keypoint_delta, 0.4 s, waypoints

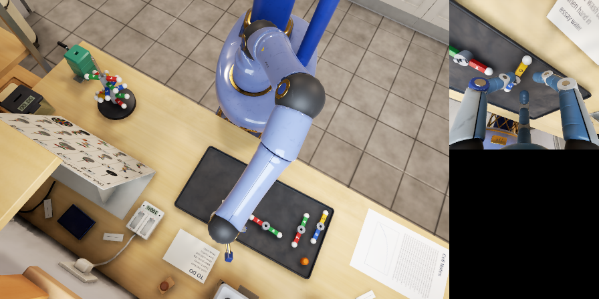R 61 905 132, 9 97 20, -91 0 42, 34, tips 0 -25 146, 22 13 147, -22 13 146. Base. Camera 961, 5 92 38, 100 -6 0

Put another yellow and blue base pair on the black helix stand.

R503528500505501498497501502t500499500i500500500m500500500 B500500500
